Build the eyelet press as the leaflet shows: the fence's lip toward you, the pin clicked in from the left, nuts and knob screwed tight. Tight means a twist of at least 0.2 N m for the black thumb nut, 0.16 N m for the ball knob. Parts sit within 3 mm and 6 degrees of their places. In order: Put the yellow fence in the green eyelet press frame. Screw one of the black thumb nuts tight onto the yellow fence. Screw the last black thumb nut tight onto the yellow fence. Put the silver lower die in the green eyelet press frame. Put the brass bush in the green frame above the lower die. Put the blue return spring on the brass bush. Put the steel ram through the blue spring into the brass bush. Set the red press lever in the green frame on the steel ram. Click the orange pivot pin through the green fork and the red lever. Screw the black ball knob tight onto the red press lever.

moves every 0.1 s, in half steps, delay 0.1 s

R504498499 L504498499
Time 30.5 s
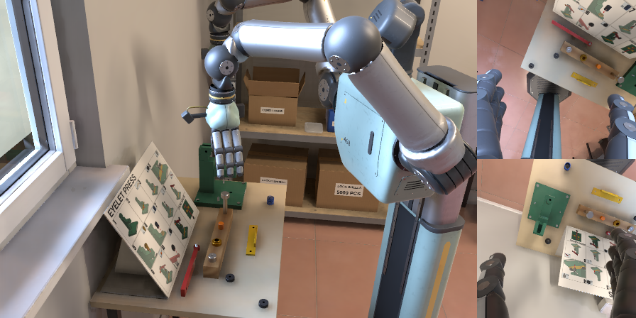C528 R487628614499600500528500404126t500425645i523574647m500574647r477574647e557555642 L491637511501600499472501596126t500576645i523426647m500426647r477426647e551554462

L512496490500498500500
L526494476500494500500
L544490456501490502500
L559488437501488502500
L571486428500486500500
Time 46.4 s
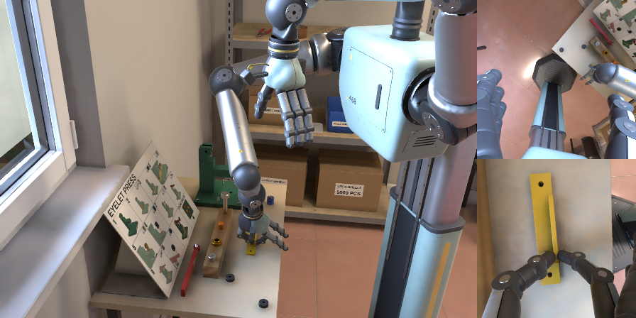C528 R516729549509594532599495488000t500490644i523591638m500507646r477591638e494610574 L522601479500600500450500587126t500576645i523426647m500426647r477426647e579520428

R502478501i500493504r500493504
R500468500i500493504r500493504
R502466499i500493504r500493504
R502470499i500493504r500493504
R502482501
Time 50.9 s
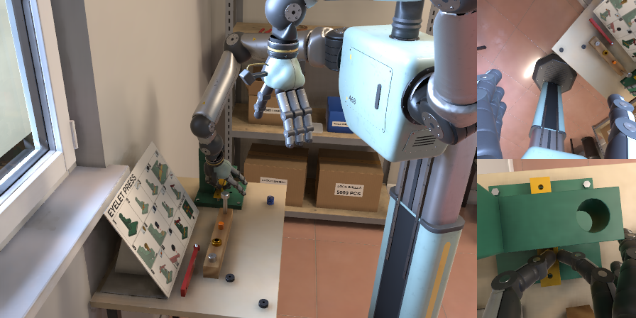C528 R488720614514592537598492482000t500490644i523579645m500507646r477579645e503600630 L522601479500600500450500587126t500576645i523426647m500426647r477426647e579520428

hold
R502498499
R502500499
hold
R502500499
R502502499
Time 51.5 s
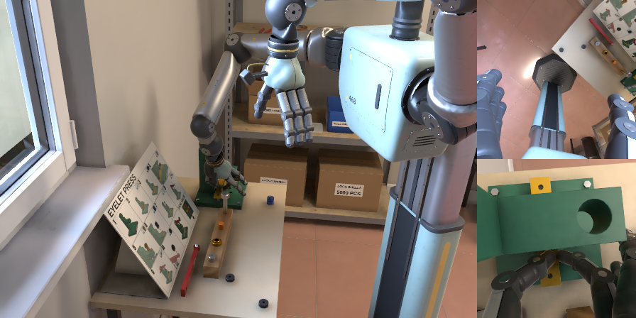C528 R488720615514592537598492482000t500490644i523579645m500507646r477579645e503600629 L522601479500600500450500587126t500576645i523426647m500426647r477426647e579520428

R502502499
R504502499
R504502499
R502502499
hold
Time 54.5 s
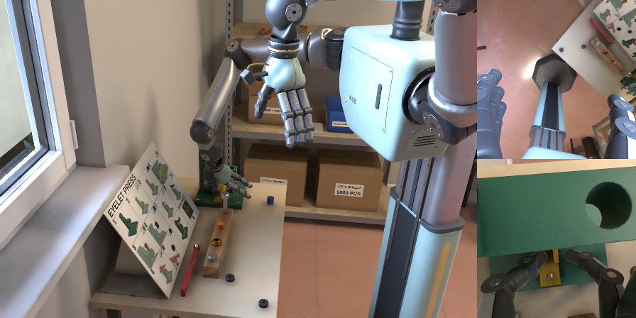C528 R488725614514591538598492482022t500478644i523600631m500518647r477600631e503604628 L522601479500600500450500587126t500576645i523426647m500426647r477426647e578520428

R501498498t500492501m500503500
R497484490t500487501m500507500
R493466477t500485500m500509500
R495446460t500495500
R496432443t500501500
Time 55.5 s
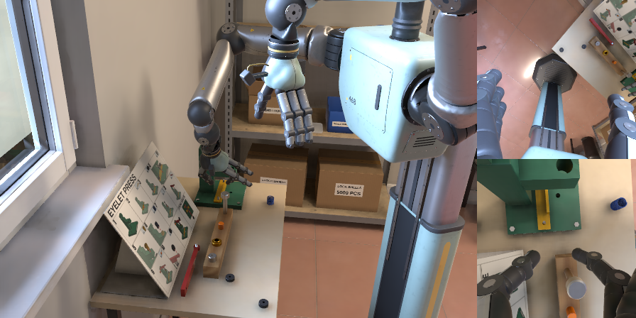C528 R487697589516593532599487490039t500470645i523603629m500527647r477603629e497588620 L522601479500600500450500587126t500576645i523426647m500426647r477426647e579520428

R504438420467464480500
R509468414461458480500
R509498406458456485500
R513526407459456489500
R515544406458458491500
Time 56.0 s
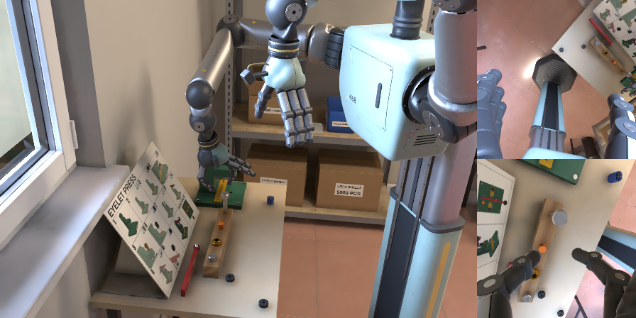C528 R489692564522597506591478536039t500470645i523603629m500527647r477603629e497586619 L522601479500600500450500587126t500576645i523426647m500426647r477426647e578520428

R514554411459460493500e492536479
R515556413459462495500
R516554410461462494500
R515554408463464496500
R514556409470472496500
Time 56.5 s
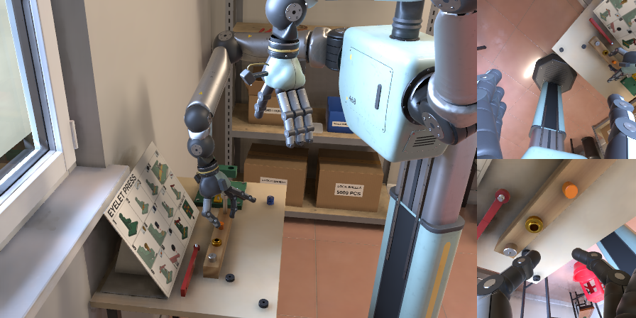C528 R492706539530593480569493572039t500470645i523603629m500527647r477603629e494598610 L522601479500600500450500587126t500576645i523426647m500426647r477426647e579520428

R514556411479482498500
R515554408487490499500
R517550412
R514538432498500501500
R510526454
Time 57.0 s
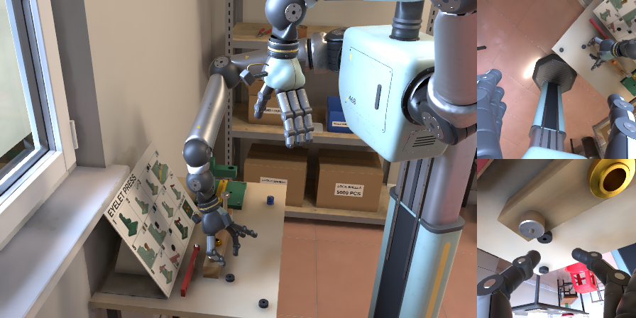C528 R495720515534590474562500579039t500470645i523603629m500527647r477603629e493610591 L522601479500600500450500587126t500576645i523426647m500426647r477426647e579520428

R506512477
R503502495
hold
hold
hold
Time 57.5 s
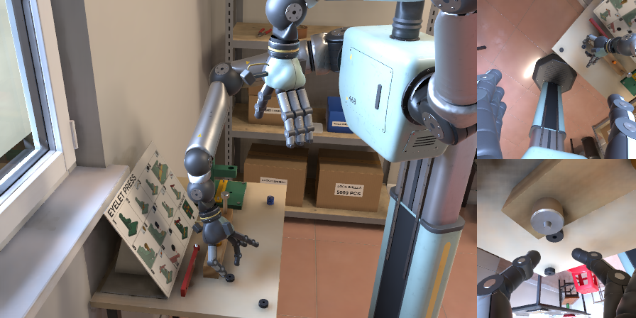C528 R496722512534590473562500578039t500470645i523603629m500527647r477603629e493612588 L522601479500600500450500587126t500576645i523426647m500426647r477426647e579520428

hold
hold
R501500502
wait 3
R502514499
R502530499
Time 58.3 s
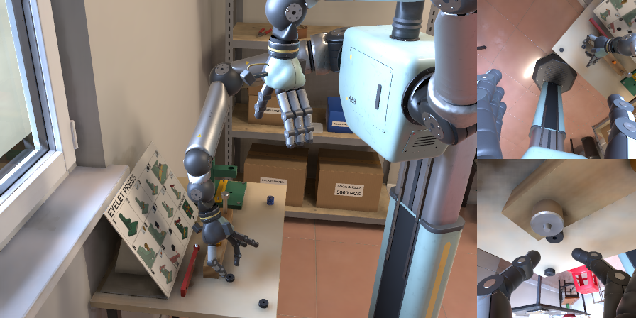C528 R496722512534590473562500578039t500470645i523603629m500527647r477603629e494613588 L522601479500600500450500587126t500576645i523426647m500426647r477426647e579520428

R502536499
R500530500501500502500
R500518500
R500504500
hold
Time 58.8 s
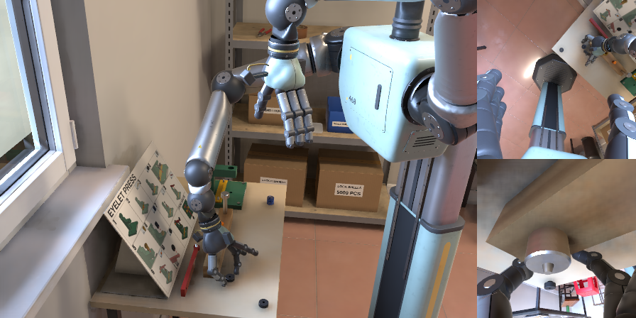C528 R495730512533590474562500579039t500470645i523603629m500527647r477603629e495617585 L522601479500600500450500587126t500576645i523426647m500426647r477426647e579520428

hold
Rt500503500m500498500
Rt500506500m500495500
hold
Rt500506500m500495500
Rt500506500m500495500
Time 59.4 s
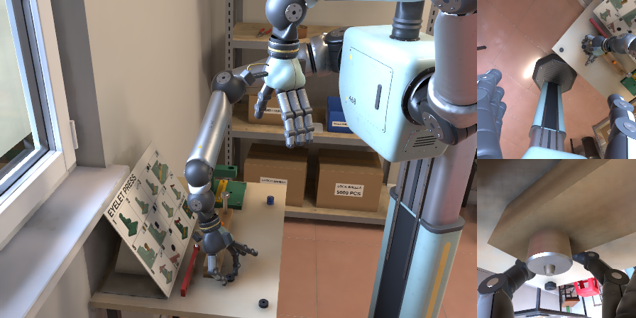C528 R495730512533590474562500578029t500476645i523603629m500523647r477603629e495617585 L522601479500600500450500587126t500576645i523426647m500426647r477426647e579520428

Rt500506500m500495500
Rt500506500m500495500
Rt500501500m500499500
Rt500506497i500498502m500490496r500498502
R502500501t500512495i500495505m500481492r500495505
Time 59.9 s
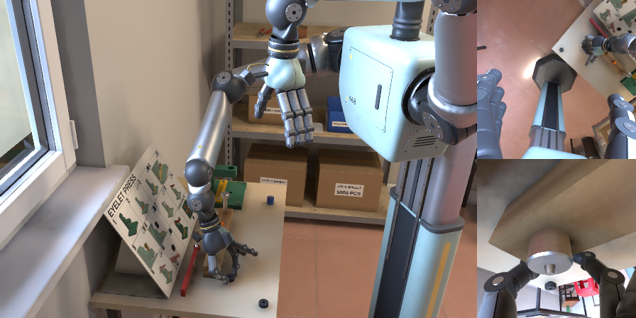C528 R495730512533590474562500578022t500480646i523602629m500520647r477602629e495617585 L522601479500600500450500587126t500576645i523426647m500426647r477426647e579520428

Rt500517493i500494505m500475489r500494505
Ri500493505r500493505
Ri500494505r500494505
Ri500493505r500493505
Ri500493504r500493504
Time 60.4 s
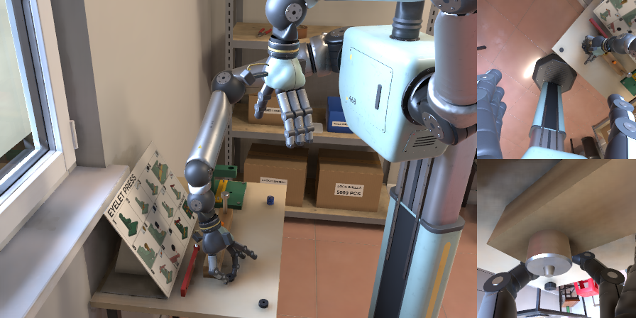C528 R495730512533591474562500578019t500481645i523594636m500518646r477594636e495617585 L522601479500600500450500587126t500576645i523426647m500426647r477426647e579520428

R502496501i500493504r500493504
R502482501i500493504r500493504e496488501
R500470500i500493504r500493504e493476504
R500466500
R502468501i500494503r500494503
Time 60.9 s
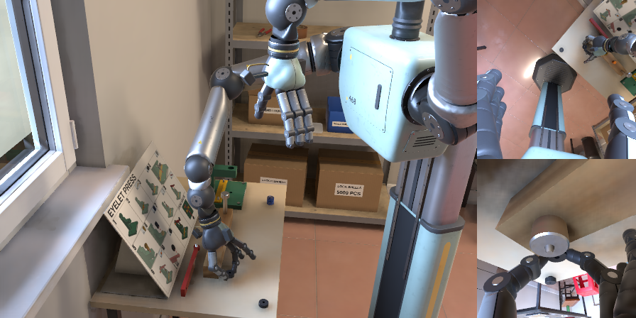C528 R495725512533591474562500578019t500481645i523583643m500518646r477583643e493613586 L522601479500600500450500587126t500576645i523426647m500426647r477426647e579521428

R502478501
R502492501i500496502r500496502
hold
hold
R509484516500502500500
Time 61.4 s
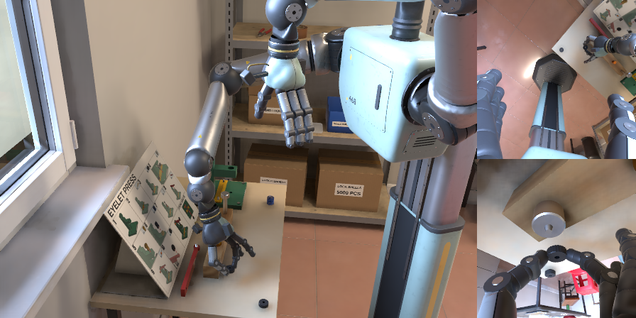C528 R495723512533590474562500578019t500481645i523578645m500518646r477578645e493611587 L522601479500600500450500587126t500576645i523426647m500426647r477426647e579520428

R517468537500504500500
R525450559500506500500
R532438576500508500500
R534432582500510500500
R536432581499510498500
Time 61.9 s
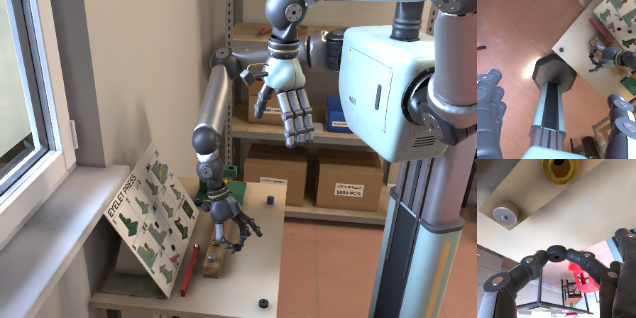C528 R502709528531591471567500574019t500481645i523578645m500518646r477578645e495603610 L522601479500600500450500587126t500576645i523426647m500426647r477426647e579520428

R536432581499510498500
R532438584500510500500
R526446592500510500500
R520458600501510498500e560466595
R509476606501510498500
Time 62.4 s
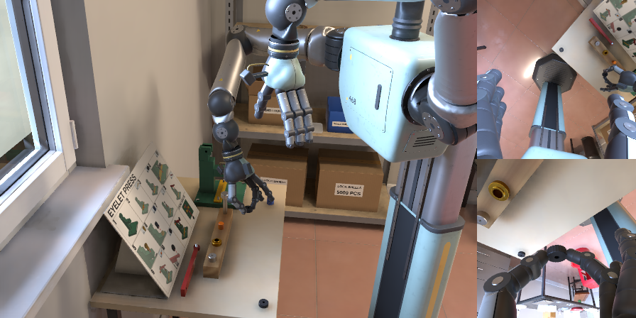C528 R510694553528591468574501567019t500481645i523578645m500518646r477578645e508593639 L522601479500600500450500587126t500576645i523426647m500426647r477426647e579520428

R500490610499510498500
R498498611499508498500
R495498607499508498500
R496498609501510498500
R496498609501510498500
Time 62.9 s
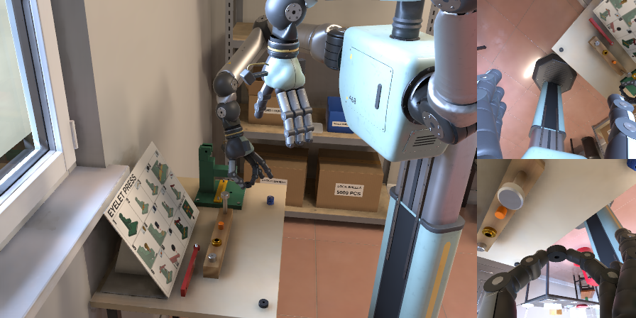C528 R508692584526590465580500560019t500481645i523578645m500518646r477578645e531592660 L522601480500600500450500587126t500576645i523426647m500426647r477426647e578520428

R495498607500510500500
R496498609500510500500
R497498607502510499500
R495498607502510499500
R493498608500510500500
